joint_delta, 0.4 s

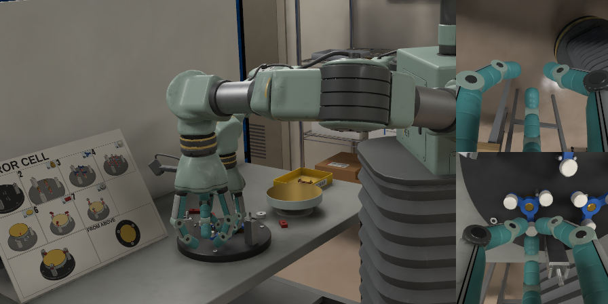R joints 86 31 -98 100 -125 97 21, 498 -136 62, 0 0 -100, -95 -32 0, 10, tips 0 -14 146, 11 6 147, -11 6 146. L joints 113 42 -112 92 -104 100 -75, 533 264 210, 0 0 -100, 0 -100 0, 29, tips 0 23 146, 20 -11 147, -19 -11 147. Torso joints 428. Base. Camera 491 1294 647, 0 -96 -27, -100 2 -6

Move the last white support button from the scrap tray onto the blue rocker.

R497498500501497498504490t500503499i494496497m503498498 L500500500500500500500501t500500500i500500500m500500500 B500500500
